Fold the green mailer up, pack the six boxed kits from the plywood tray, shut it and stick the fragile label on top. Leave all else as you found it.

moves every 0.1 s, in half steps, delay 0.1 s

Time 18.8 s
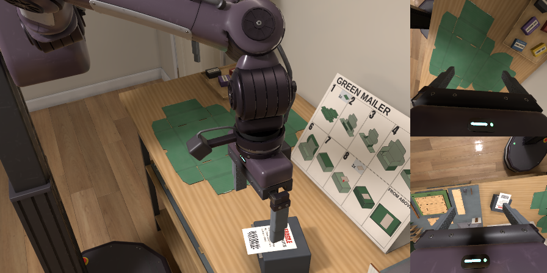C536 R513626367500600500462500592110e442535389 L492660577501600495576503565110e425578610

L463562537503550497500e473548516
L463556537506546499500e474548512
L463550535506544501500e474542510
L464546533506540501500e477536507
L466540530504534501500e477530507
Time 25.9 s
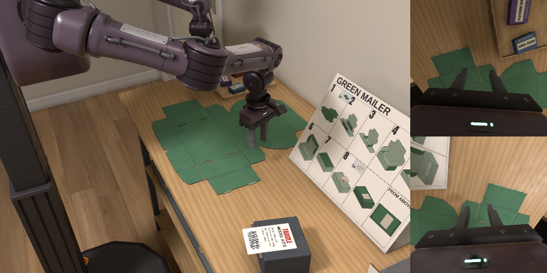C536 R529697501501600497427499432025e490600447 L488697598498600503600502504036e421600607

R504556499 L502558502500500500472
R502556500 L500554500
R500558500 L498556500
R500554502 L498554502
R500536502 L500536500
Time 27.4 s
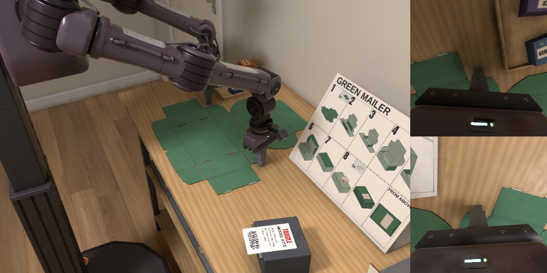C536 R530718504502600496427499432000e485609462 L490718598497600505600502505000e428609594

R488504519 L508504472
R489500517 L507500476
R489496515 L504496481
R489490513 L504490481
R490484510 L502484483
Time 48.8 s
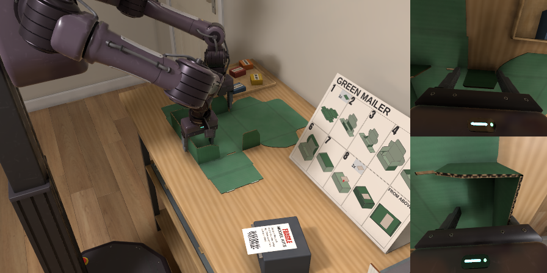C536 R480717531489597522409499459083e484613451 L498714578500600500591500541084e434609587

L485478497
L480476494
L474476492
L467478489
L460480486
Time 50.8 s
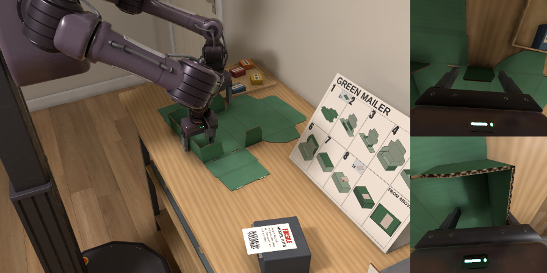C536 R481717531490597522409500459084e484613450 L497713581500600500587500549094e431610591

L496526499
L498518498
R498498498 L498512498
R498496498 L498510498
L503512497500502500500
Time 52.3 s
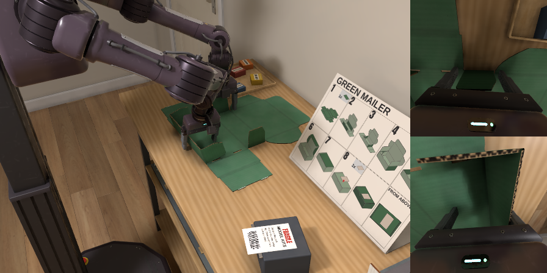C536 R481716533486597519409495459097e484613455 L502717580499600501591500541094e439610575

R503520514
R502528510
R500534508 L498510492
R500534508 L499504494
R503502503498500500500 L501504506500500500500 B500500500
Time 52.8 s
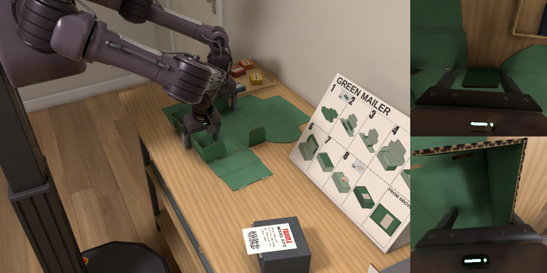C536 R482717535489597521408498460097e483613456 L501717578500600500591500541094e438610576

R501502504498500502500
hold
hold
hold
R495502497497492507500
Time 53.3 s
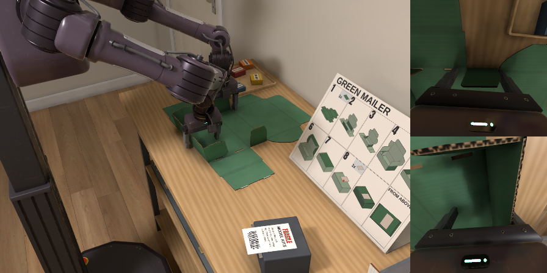C536 R483717535490597520408498461098e484613456 L502717579500600500592500540094e438610577

R497500495496488511500
R498500492497486513500
R498502492497486513500
hold
R497508497499496504493
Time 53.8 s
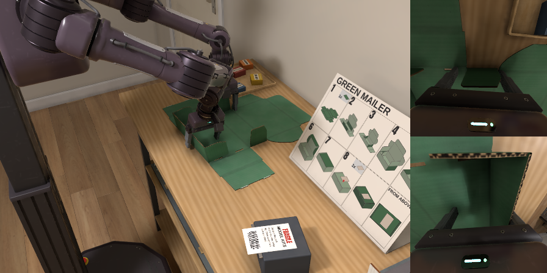C536 R484716534481597517412491453098e484612459 L502717579500600500592500540094e438610577

R500510498
R500512502499498504487
R502514502
R505516503
R500518500
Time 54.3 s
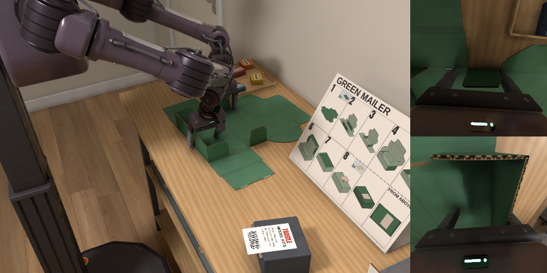C536 R485716535481596518413491452084e484611460 L502717579500600500591500540094e438610577

R495518497
R495520497
L496502499
L494496499
R495520497 L494486501498498500500
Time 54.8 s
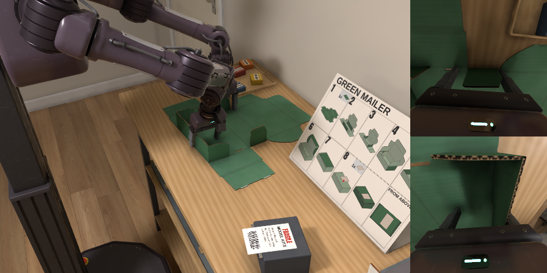C536 R485716535481597518413492452084e484612460 L501717579500600500592500540094e438610577

L498482511500490500500
L502484516500484500500
L497488515
L494490512
L495494507500498500500
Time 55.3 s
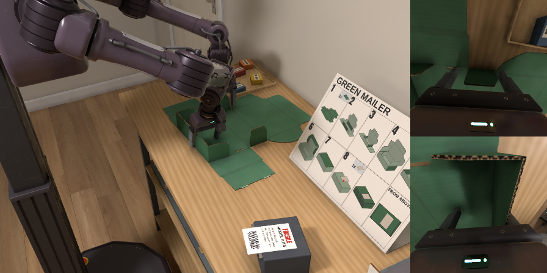C536 R485716535481597518413492452084e484612460 L501714581500600500588501547094e437609582

hold
hold
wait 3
L498500500
hold
hold
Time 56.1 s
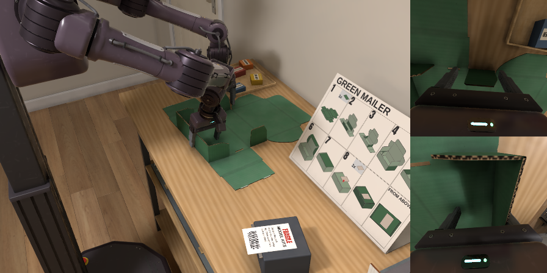C536 R485716535481597518413492452084e484612460 L501713582500600500588500548094e436609584

L498500502
hold
L498500500
L495500497
L491502496
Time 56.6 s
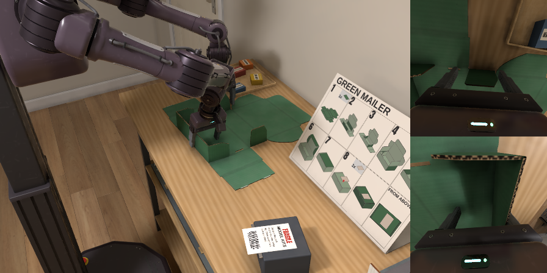C536 R485716535481597518413492452084e484612460 L500713582500600500588500548094e436609584

L491496496
L491488496
L491484496
L488482494
L488482494
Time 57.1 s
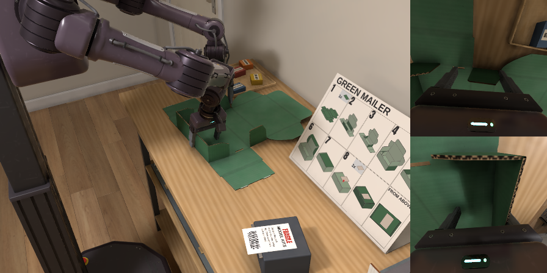C536 R485716535481597518413492452084e484612460 L498710580500600500588500548095e433609589

L486484493
L486486491
L484486493
L482486492
L482490492
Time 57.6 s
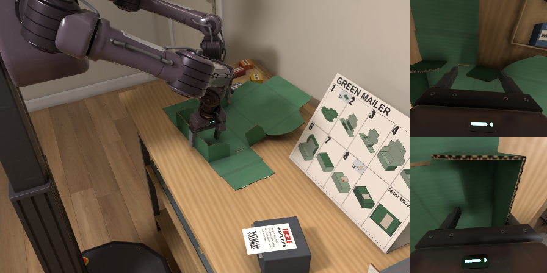C536 R485716535481597518413492452084e484612460 L496706579501600500588499548095e430608594

L486496493
hold
hold
L484496491
L474490485
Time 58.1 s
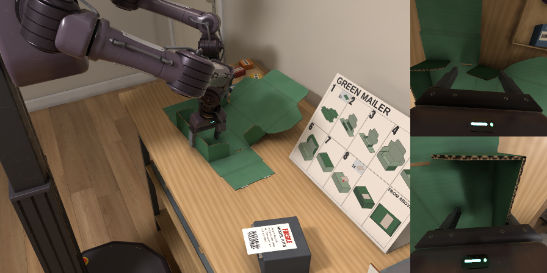C536 R485716535481597518413492452084e484612460 L494704578501600500588499548095e428607597

L470490484
L470492484
L465496481
L461502480
L461504480
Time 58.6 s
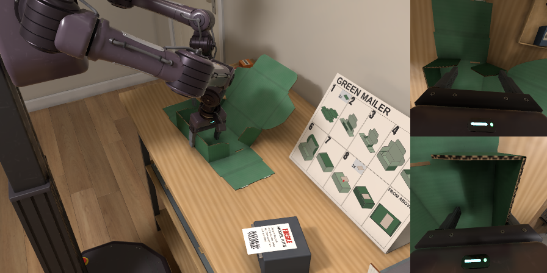C536 R485716535481597518413492452084e484612460 L488700574502600501587498548095e422607602

L461504482
L461508480
L461508480
L461510482
L466510485497500505492
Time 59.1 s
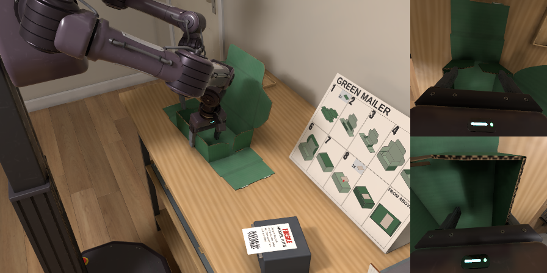C536 R485716535481597518413492452084e484612460 L478700569501600500588499548094e417609605

L480510492
L498508500499500504474
L505508503
L505512505500500502461
L503516505
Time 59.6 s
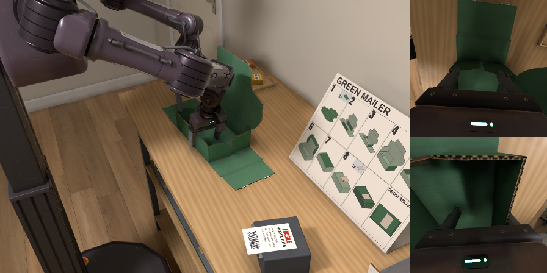C536 R485716535482597518413492452083e484612460 L477701568500600500588500548074e417610605

L504516507
L506516507
L508518508
hold
L506518509502500498500
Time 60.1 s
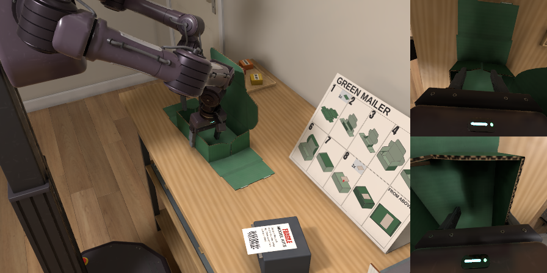C536 R485716535482597519413493452084e484612461 L476702568498600499588502548056e418610604

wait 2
R492494494
R493466489495502505476
R501432485495510503500
R505410476495518503500
R509412469496526501500
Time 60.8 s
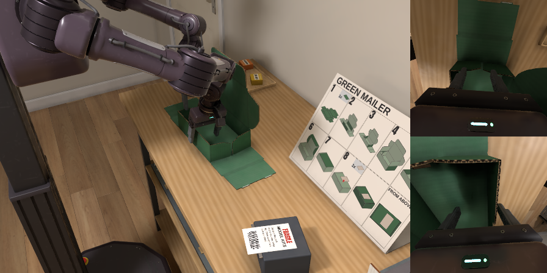C536 R485708533481597517411490455085e486609456 L478702569498600499588503548055e418610604

R517424465496530499460e515466449
R519452465496532499460
R519476467497534497460
R522492468497536497467
R524496470498536498500
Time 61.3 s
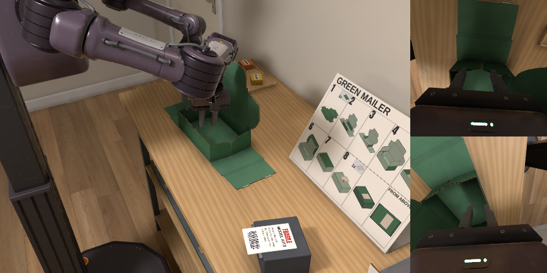C536 R491691523488598519401491487012e489602439 L478702569498600499588502548055e418610604

R526500470497536497500
R525502468497536497500
R523502466497536497500
R521502467499536496500
R524502468499534496500
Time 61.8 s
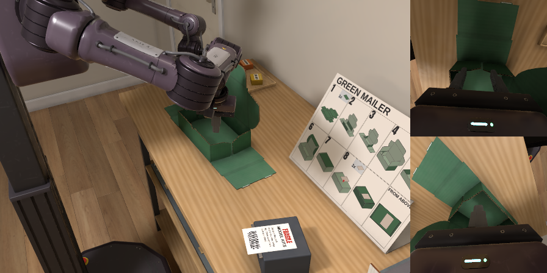C536 R497691515497598519402493519000e487603432 L478702569498600499588502548055e418610604

R525506468497534497500
R527506467497536497500
R527504467497536497500
R525502468497536497500e496494482
R527500467497536497500e498490484
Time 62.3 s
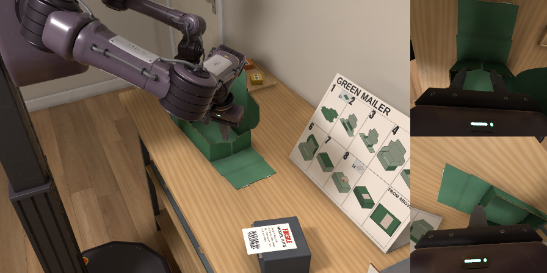C536 R505693505507598517414497551000e485603424 L478702569498600499588502548055e418610604

R527500467499536496500e496494484
R527504465497536497500e495500487
R531506464497536497500
R538510459495534497500
R547524454494528501500
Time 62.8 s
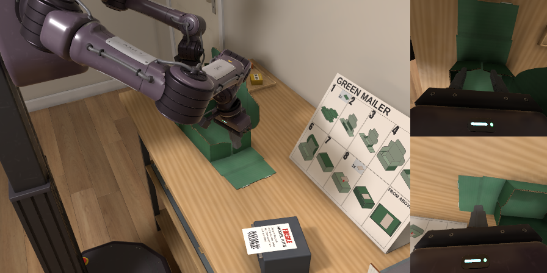C536 R514694494515598510440502580000e483602419 L478702569498600499588502548055e418610604

R554540451493522506500
R558550450494514510500
R557552454494504510500
R535532474495500505500
hold
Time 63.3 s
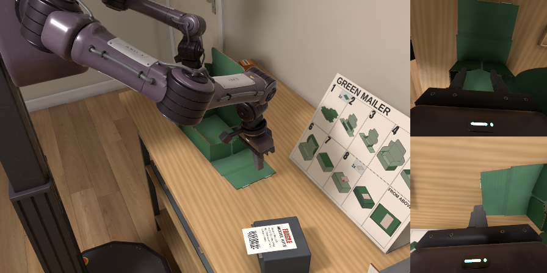C536 R528705481510599503451503587000e484604424 L478702569498600499588502548055e418610604

hold
hold
hold
hold
R500500502
R501500504
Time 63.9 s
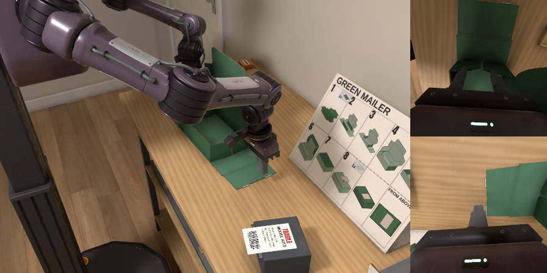C536 R530706480510600502451503587000e484605425 L478702569498600499588502548055e418610604

hold
hold
hold
R497518503498502502500
R493534504497502507500
R491540506495502507500
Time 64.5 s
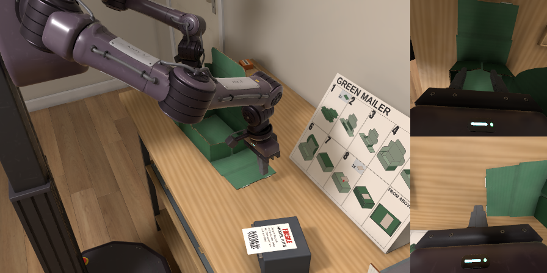C536 R530707481509600501452503588000e484605426 L478702569498600499588502548055e418610604

R495536505497502505500
R497522505498502502500
hold
hold
hold
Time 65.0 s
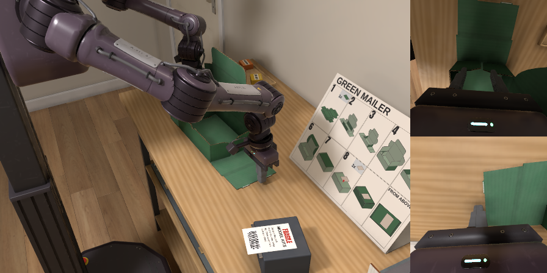C536 R529715482505600499453503588000e484609433 L478702569498600499588502548055e418610604

R498502498
R497506497
R497508497
R498510498
R497510503
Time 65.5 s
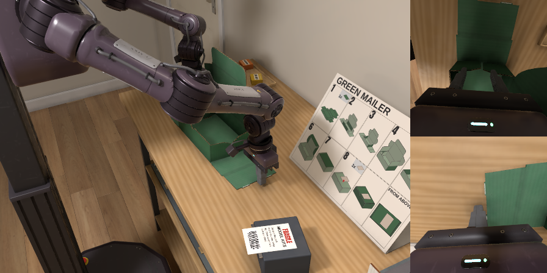C536 R529717481505600499453503588000e484610432 L478702569498600499588502548055e418610604

R497508505
R497506505
R494504508
R491504512
R487504517
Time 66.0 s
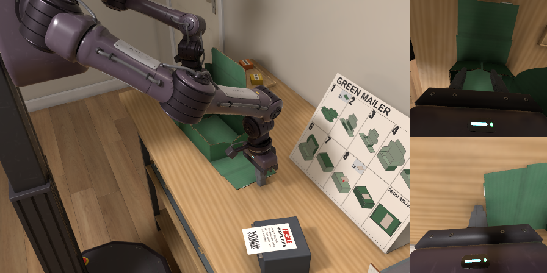C536 R528718481505600498454504588000e483610433 L478702569498600499588502548055e418610604

R486504520
R486504522
R488504521
R488504521
R486502522
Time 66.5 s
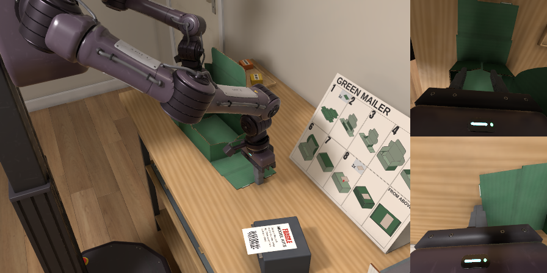C536 R527718483506600497454505589000e483611435 L478702569498600500588502548055e418610604

R486500522
R488498521
R488496521
R488492519
R491490514e505492503
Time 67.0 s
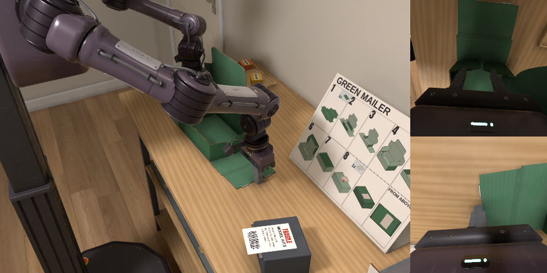C536 R527718484506600497454505588000e483611435 L478702569498600500588502548054e418610604

R492486512 L498518498
R494482512
R492478512
R493474514
R491470516
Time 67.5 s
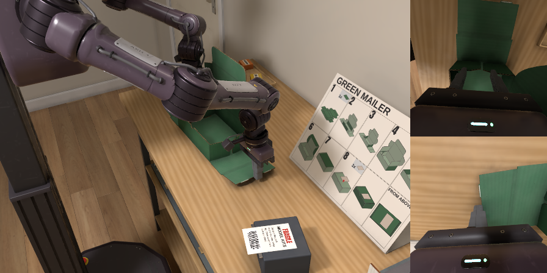C536 R526713484505600498453504588000e484608433 L478702569498600500588502548054e418609604

R490468519503500503500
R487472523514500509500
R485480526525500513500
R484484528530500516500
R482488531533498519500
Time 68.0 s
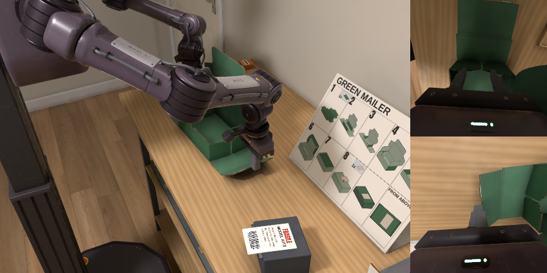C536 R524706488497599512454488588000e484606427 L478702569498600500588502548054e418609604

R479496535535498519500
R480504537535500517500
R483506535532500515500
R484508530528500514500
R489512523521500510500
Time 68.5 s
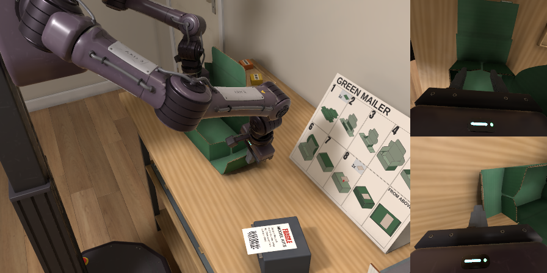C536 R520707496482590541458456579000e481610426 L478702569498600500588502548054e418610604

R491518516512500508500
R494524512
R496524509502502498514
R494500510495504487510
R494472510491508477524
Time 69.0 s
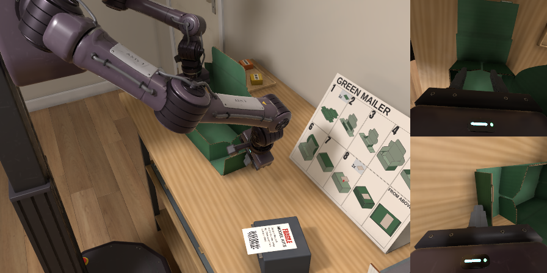C536 R519711499484588545458453578000e480613426 L478702569498600500588502548054e418609604

R493462516494510473500e485486444
R493464522498512472540
R490464529502510473500
R487466534504510472540
R486472538509510475500
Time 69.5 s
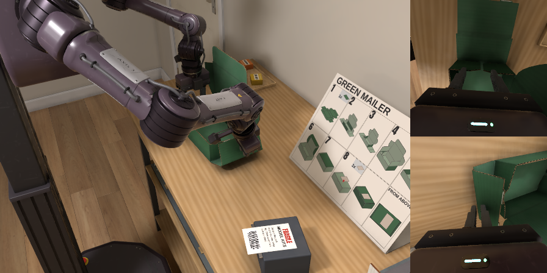C536 R518702503509590543456465582009e476610415 L478701569498600500588502547056e418610604

R485478542511510477500
R483486545511510477500
R482492545511510477500
R484498538510508481500
R490502529509506484500
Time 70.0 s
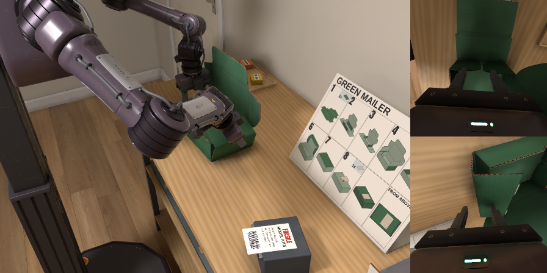C536 R513697515533580551456465583049e470614411 L478702569499600500588501548054e418610604

R495502515
hold
hold
hold
R502508518500498500492
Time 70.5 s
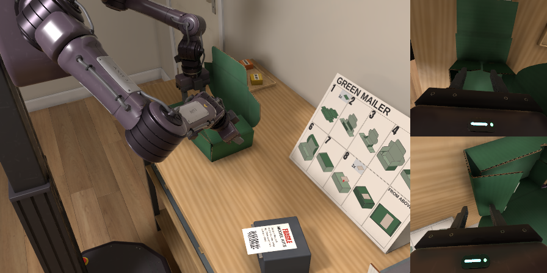C536 R512697517537577552456465583049e469616411 L478702569498600500588502548054e418610604

R502512534502496502489
R499512533e511510528
R497508523
R494506518498500498500
R493508514493500497500
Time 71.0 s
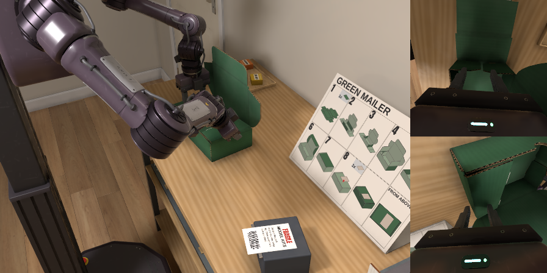C536 R512699524535576554454464581038e471618416 L478702569499600499588502548054e418610604

R492512510484500491500
R494518508477500487500
R493522506472500486500
R493524504470500486497
R495528503475498487500 L496514501
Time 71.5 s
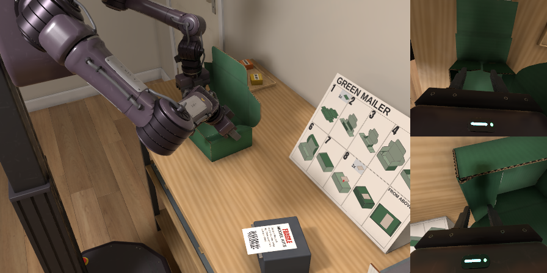C536 R511702525544581539452484586039e472620422 L478702569498600500588502548055e418610604

R497528503479498490493 L496510501
R498524500487500495500 L496508501
R500522498493500497490 L496506501
R497524497498498500493 L496506501
R499522494500498500490
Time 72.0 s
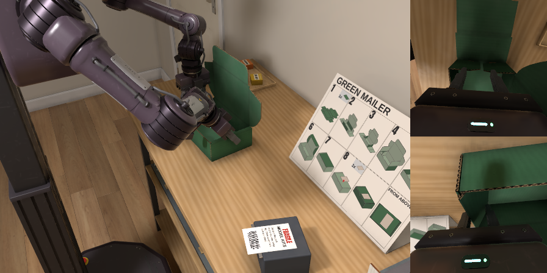C536 R511708525550582528452500587027e473623429 L478701569499600500588501548055e418610604

R500518492498500500500e504498507
R500518490496500499490
R503518485493500497500
R503518485493500497500
R503516487494502499494
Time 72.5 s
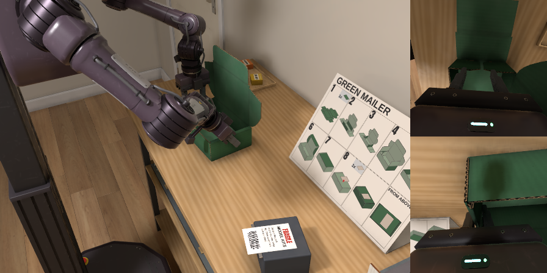C536 R512711523551581527451502587014e473623430 L478701569499600500588501548055e418610605

R501512487494502499500
hold
R500508492
R500512492
R500520492496502499496
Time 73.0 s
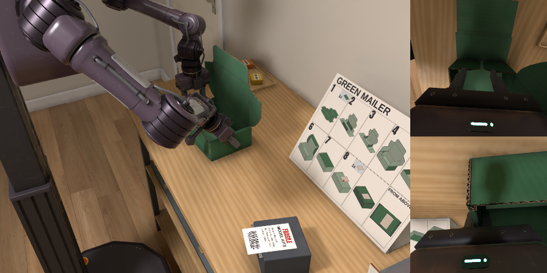C536 R512711523551582527451502587010e473623430 L478701569499600500588501548054e418610605

R500526492496502499508
R500532490493502497514
R500538490
R503492503502500500495 L500500502
R503484503504500499500
